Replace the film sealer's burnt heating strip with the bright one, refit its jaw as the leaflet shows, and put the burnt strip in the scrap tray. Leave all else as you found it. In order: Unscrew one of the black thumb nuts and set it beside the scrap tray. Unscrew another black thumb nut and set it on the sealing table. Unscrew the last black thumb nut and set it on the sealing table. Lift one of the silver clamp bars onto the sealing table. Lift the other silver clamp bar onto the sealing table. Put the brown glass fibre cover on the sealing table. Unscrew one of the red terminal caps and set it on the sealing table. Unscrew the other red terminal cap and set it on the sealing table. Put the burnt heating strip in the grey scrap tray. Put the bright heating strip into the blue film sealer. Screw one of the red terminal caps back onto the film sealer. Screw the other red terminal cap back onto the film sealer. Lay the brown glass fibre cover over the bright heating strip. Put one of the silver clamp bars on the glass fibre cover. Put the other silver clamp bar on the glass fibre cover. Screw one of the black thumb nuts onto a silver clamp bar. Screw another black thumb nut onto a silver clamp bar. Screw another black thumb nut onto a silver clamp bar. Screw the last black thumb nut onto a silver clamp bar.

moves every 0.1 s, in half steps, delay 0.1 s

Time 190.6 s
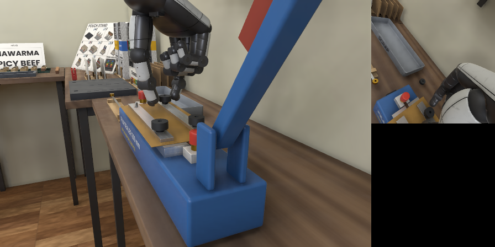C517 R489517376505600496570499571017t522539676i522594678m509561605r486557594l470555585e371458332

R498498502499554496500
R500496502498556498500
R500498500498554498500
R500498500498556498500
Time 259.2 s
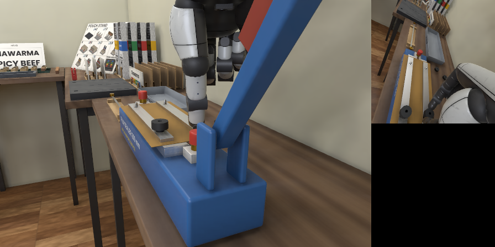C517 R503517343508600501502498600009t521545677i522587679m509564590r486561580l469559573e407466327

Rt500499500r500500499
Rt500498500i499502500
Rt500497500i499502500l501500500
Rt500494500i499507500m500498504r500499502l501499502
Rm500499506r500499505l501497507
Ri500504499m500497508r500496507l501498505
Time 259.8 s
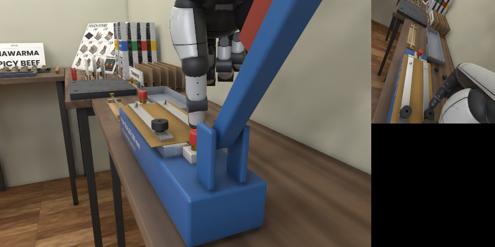C517 R503517343508600501502499600016t521540677i521592679m509562591r486560581l469558574e407466327

Rm500500509r500498508l502497505
Rr499500505l501498504
Rt501500500i500499500m499502505r500500506l501498504
R500498500500508500500m499500503r500500503
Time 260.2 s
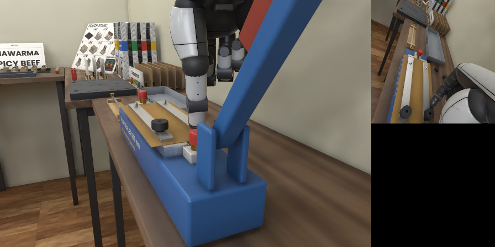C517 R503517343508600501502499600019t521538677i521595678m509562601r486558590l470555581e407466327

R500498500500526500500m500500503r500500503l500500502
R498500500500548498500m500500503r500500501l500501501
R496498499500568498500l500501501
R496496499500578498500l500501501
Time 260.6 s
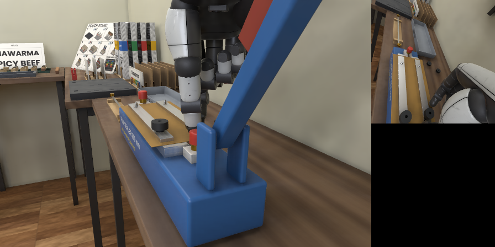C517 R503517343507600499527499596018t522538677i522594678m509561605r486558593l470555584e402463327

R496496499501578496500
R496496501499574496500
R498496502499570496500
R500498502499564496500
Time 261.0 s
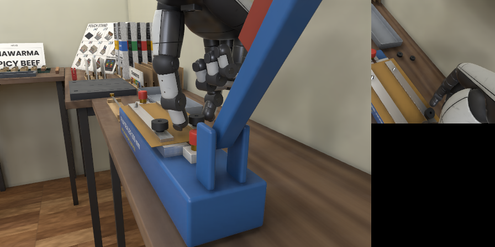C517 R503517344504600496575500566018t522538677i522594678m509561605r486557593l470555584e384459331

R500498500499560496500
R500498502499556496500
R500498502498554498500
R498498502498556500500
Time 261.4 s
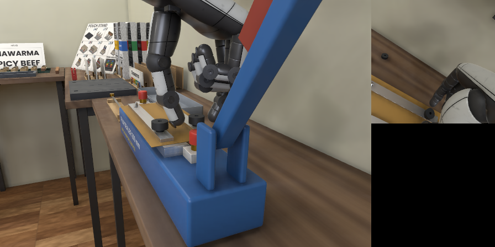C517 R503517345503600494596499528018t522538677i522594678m509561605r486557593l470555584e373458332

R500498500496556499500
R500498500496556497500
R500498502498558498500
R500498500498560500500
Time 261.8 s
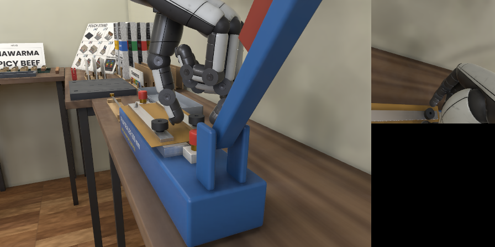C517 R504517346500600493599499485018t522538677i522594678m509561605r486557593l470555584e369458332

R502498500496564501500
R502498500498578502500
R500500500498590502500
R500500500498578502500
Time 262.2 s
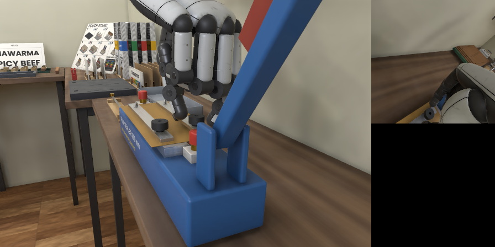C517 R505517346497600495577499436018t522538677i522594678m509561605r486557593l470555584e375458333

R500500502498558502500
R500500500497532504500
hold
hold
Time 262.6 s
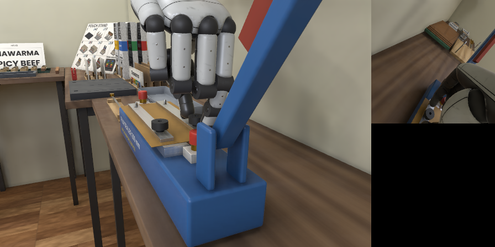C517 R506517346495600495549498413018t522538677i522594678m509561605r486557593l470555584e386459337

hold
Rt500505500i500496500
hold
Rt500505500i500496500
Rt500504500i500495500
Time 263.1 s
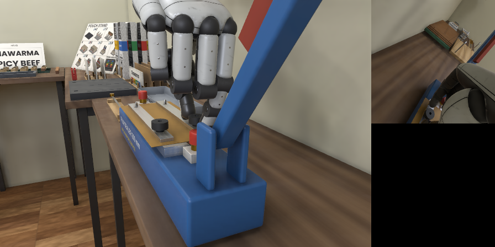C517 R506517346494600495549498413013t522542677i522592678m509561605r486557593l470555584e387459338

Rt499504500
Rt499504500i500495500
Rt499501500i500495500
Rt500501500i500499500
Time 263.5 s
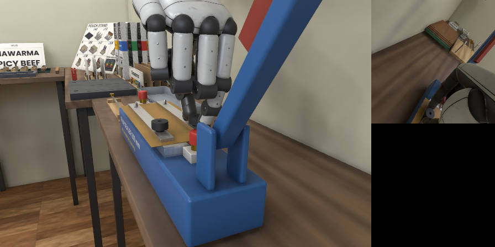C517 R506517346494600495549498413007t521546677i522587678m509562605r486557593l470555584e387459338

Rt501505498i501496498m500500499r500500499l500500499
R498500500t501509497i501493497m500500496r500500496l501501496
Rt500510497i501491497m500499495
Rm500500495r500500496l501501496
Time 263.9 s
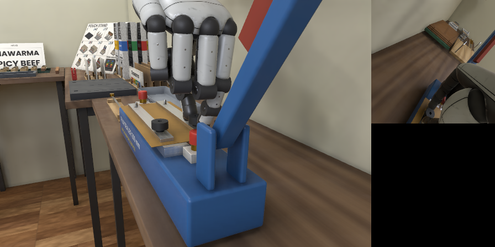C517 R506517346494600495549498413005t522547676i522585678m509562603r486557591l470556582e387459338

R498498500500492500500m500500495r500500496l501501497
R500498500500472500500t501509498m500500496r500500496l501501497
R500498498500446500500m500500496r500501496l500501497
R498498498500422498500m500500496r500501496l500501497
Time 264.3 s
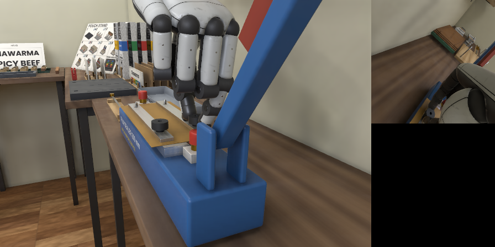C517 R506517346494600493561498421005t521547676i522585678m509562597r486558586l470557577e385459337

R498498500502412498500m500500496r499501496l500501497
R498498500503422496500m500500496r499501496l500501497
R498498500503432496500m500501496
R496498499503436496500m500501497r500502498l500501498
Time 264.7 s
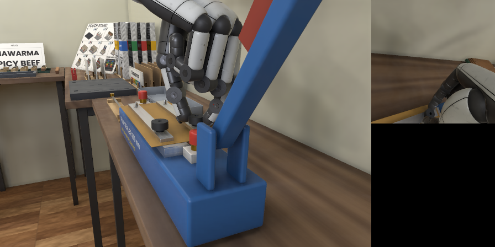C517 R504517346498600491595499469005t522547676i522585678m509562592r486559581l469559573e372458333

R498500500502442498500
R498498500502446498500
R498498500502446498500
R498498498504444499500
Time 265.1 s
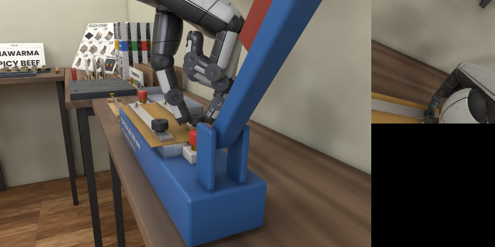C517 R503517346502600491599499512005t522548676i522586678m509563590r486560580l469560572e370458332

R500498498504444499500
R500500500502444498500
R500498500502442500500
R500500500502436502500
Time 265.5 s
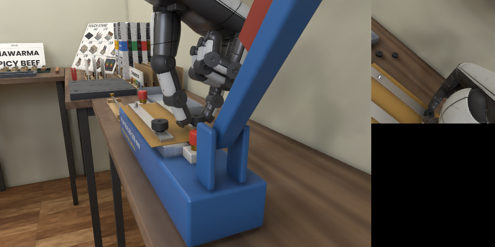C517 R503517345506600493585498552005t522548676i522585678m509563590r486560580l469560572e375458332

R498500500504430503500
R498498500504426501500
R500500500502422502500
R500500500502422502500
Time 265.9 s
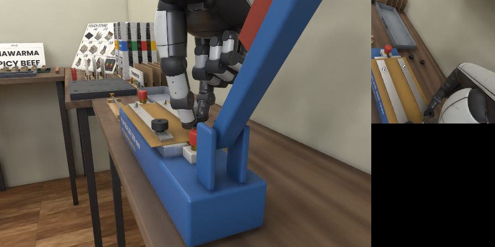C517 R503517344509600497548498588005t522548676i522585678m509563590r486560580l469560572e388460330

R500500500501430504500
R500498500501446504500
R500498500501470504500t499509497m500501499r499501499
hold
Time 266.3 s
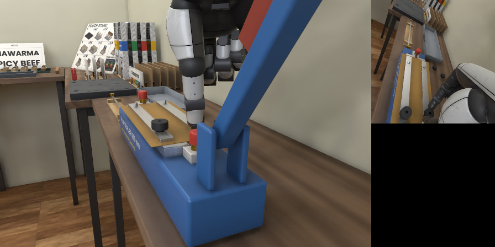C517 R503517343509600501503498600005t523548676i522585678m509563590r486560580l469560572e405465327

hold
Rt499507498i501493498
Rt499502500i500498500
Rt500499500i500501500
Rt500499500i500501500
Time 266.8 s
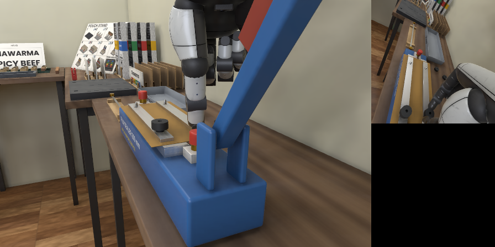C517 R503517343508600502502498600007t522547677i522586678m509564589r485561579l469560572e407466327

Rt500498500i500502500
Rt500498500i500502500
Rt500494500i500506500m500499502r500499502l500499502
Rt499495500i499505500m500500503
Rt499496500i499504500m500498510r500497509l501497507
Rm500499506r500498506l502496506
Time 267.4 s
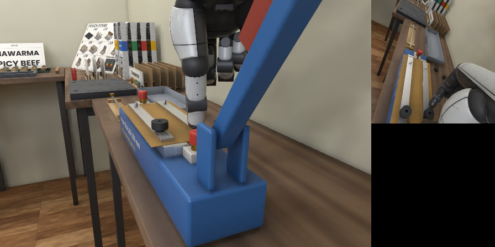C517 R503517343508600502502498600016t522541677i522592678m509564591r485560581l468559573e407466327

Rm499499509l501498507
Rm499500508r500500503l501499505
R498498500500502500500l500501504
R498498500500520500500r500500503l501500503
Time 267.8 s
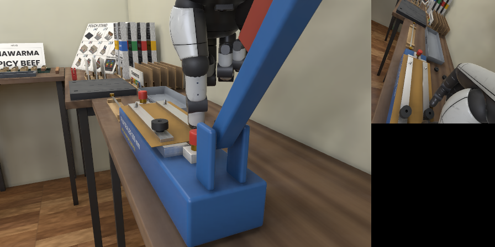C517 R503517343508600502502498600017t522539677i521594678m509561602r486558588l470555582e407466327

R498498500500542500500r500500503
R498496500500562498500m500500501r500500503
R498496502500576498500
R496496501498578498500
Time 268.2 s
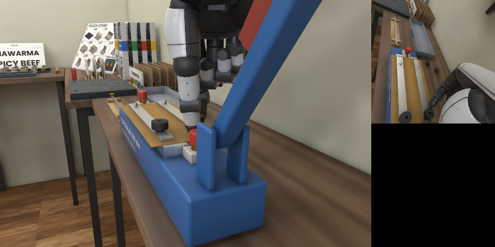C517 R503517343507600499530499595017t522539677i521594678m509562605r486558592l470555585e399462328

R496498499499576496500r500500501
R498498500499572496500
R498498500499566496500
R500496500499560496500
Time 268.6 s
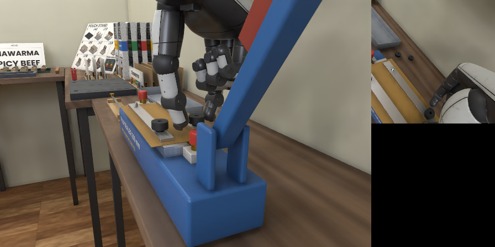C517 R503517344505600496572499569017t522539677i521594678m509561605r486557593l470555585e381458331

R500496500499556496500
R498498500496556497500
R498498500496556497500
R500498502498554498500
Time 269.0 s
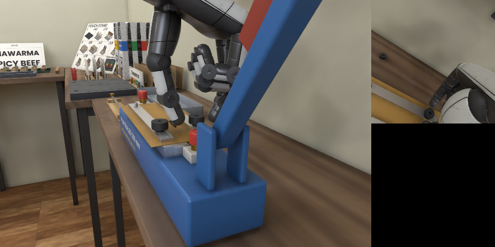C517 R503517345502600494597499525017t522539677i521594678m509561605r486557594l470555585e371458332

R500498500498554500500
R500498500496556499500
R500498500496560499500
R500498500498564500500
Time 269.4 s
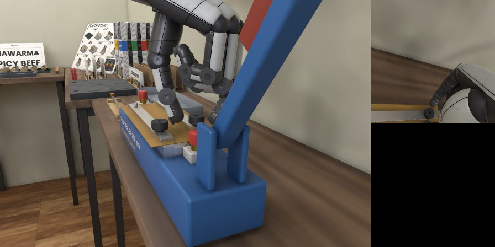C517 R504517346500600493599499483017t522539677i521594678m509561605r486557594l470555585e369458332

R500498500498574500500
R500500500498586502500
R502500500498582502500
R502500500496568501500
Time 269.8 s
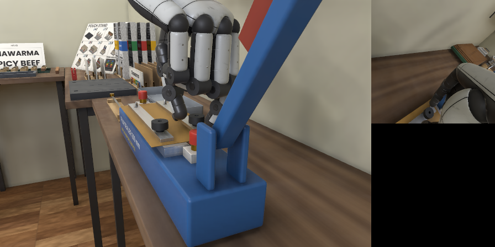C517 R505517346497600495575499434017t522539677i521594678m509561605r486557594l470555585e377458334

R502500500497542504500
hold
hold
hold
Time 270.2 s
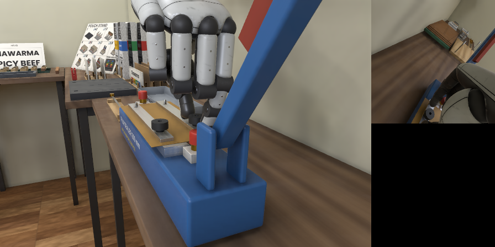C517 R506517346494600495548498413017t522539677i521594678m509561605r486557594l470555585e387459338

Rt500503500i500497500
Rt500505500i500495500
Ri500495500
Rt499504500i500495500
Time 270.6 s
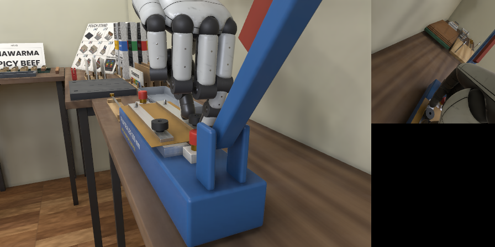C517 R506517346494600495549498413013t522542677i522592678m509561605r486557594l470555585e387459338

Rt499504500i500495500
Rt500504500i501494500
Rt500499500i501494500
Rt500503499i500497499
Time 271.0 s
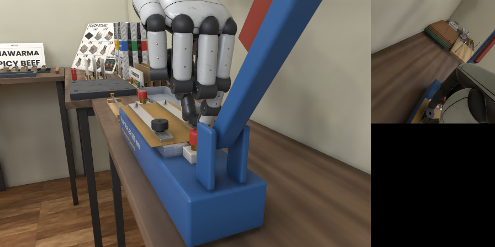C517 R506517346494600495549498413007t521546677i522586679m509562605r486557594l470555585e387459338

Rt501507498i501494497m500500497r500500497l500501497
Rt501511497i501491496m500499495r500500496l501500496
R498498500500496500500m500500495r500500496l501500496
R498498500500478500500m500500495r500500496l501501496
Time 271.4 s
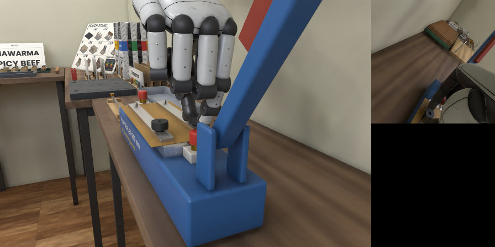C517 R506517346494600495549499413005t521547676i522585678m509562603r486557591l470556582e387460338

R498498500500454498500m500500495r500501496l501501496
R496496501500428498500m500500496r500501496l500501497
R496496501500414498500m500500496r500501496l500500497
R496498499502418498500t500508498m500500496r500501496l500501497
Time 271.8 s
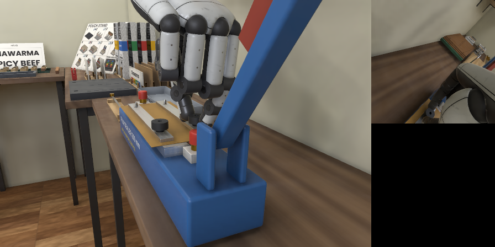C517 R505517346495600492574499433005t522547676i522585678m509562597r486558586l471557577e379458335

R496498499502430498500i502490497m500500496r500501496l500501497
R496498499503436496500m500500496
R496498499503442496500m500501497r499502498l500501498
R496498499502444498500
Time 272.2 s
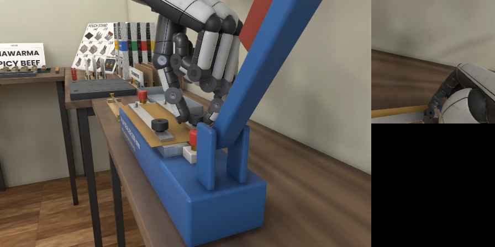C517 R504517346499600491599499483005t522548676i522586678m509562592r486559581l470558574e370458332

R498498500502444498500
R498498500504446499500m500501499r500501499l500501499
R498496500504446499500
R500496500502444500500
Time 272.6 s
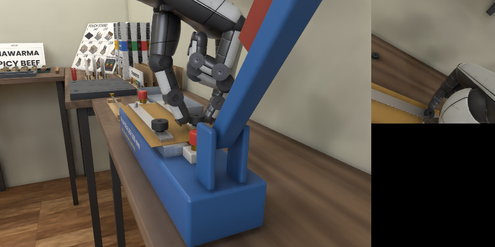C517 R503517345504600492597499525005t522548676i523586678m509563590r486561580l469559572e371458332

R500498500502442500500
R498498500504438501500
R498498500504434501500
R500498500502430502500
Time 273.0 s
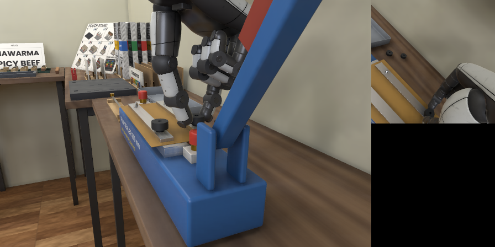C517 R503517344507600494577498564006t522548676i523586678m509564589r486561580l469560572e379458332

R498498500502424502500
R498498500502420502500
R500498500501426504500
R500498500501442504500
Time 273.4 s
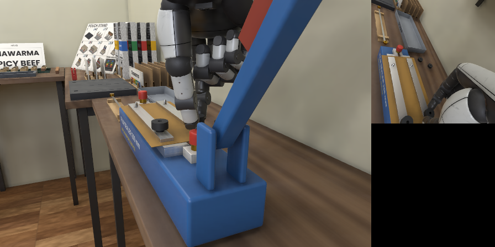C517 R503517343510599499530498595006t522548676i523585678m509564589r486561580l469560572e396462328

R500498502501464504500
R498498502501486504500
hold
R498498500
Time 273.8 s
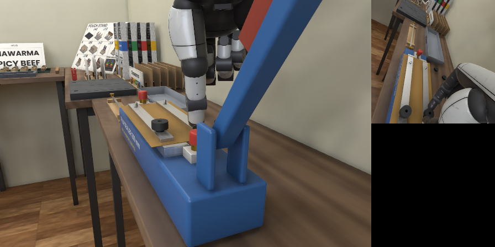C517 R503517343509600502501498600006t522547676i523585678m509564589r486561580l469560572e407465327

R498498500500500502500
hold
Rt500506499i501494499
Rt500501500i500499500
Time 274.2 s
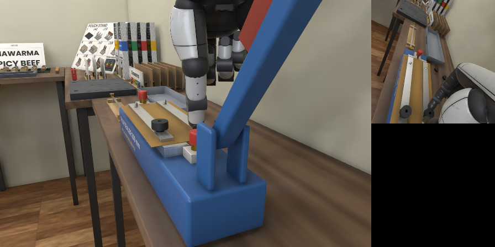C517 R503517343508600502501498600006t522547677i523585678m509564589r486561580l469560572e407466327

Rt500499500i500501500
Rt500499500i500501500
Rt500498500i500502500
Rt500498500i500502500
Rt500494500i499506500m500500503r500499502l500499502
Rm500496506r500499505l501496504
Ri499504500m500499507r500498505l500498506
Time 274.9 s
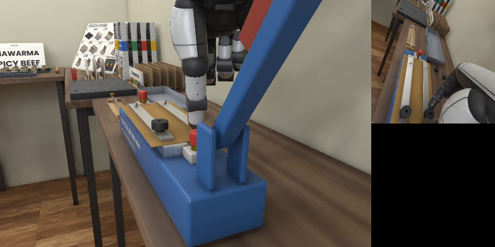C517 R503517343508600502502498600013t522543677i523590678m509564590r486561580l469559572e407466327

Rt499499500m500497507r500498509l501497505
Rm499501509l501499507
Rr500499507l501499506
R498498500500506500500m500502505r500500503l501501504
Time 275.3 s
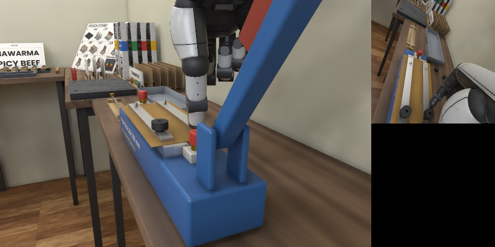C517 R503517343508600502501498600017t521539677i522594678m509560600r486558590l469555580e407466327

R498498500500524500500r500500502l501500502
R498498500500546500500m500500502
R498498500498566498500
R498496500498578498500
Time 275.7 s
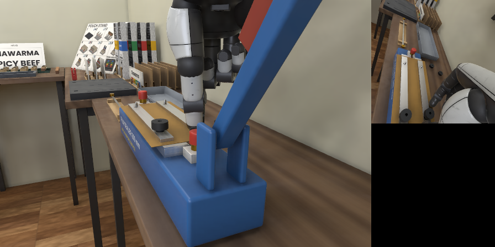C517 R503517343507600500519498598018t521539677i522594678m509562605r486558593l470555585e402464327

R496496501501580496500
R496496501501576496500
R498496502499570496500
R498496500499564496500
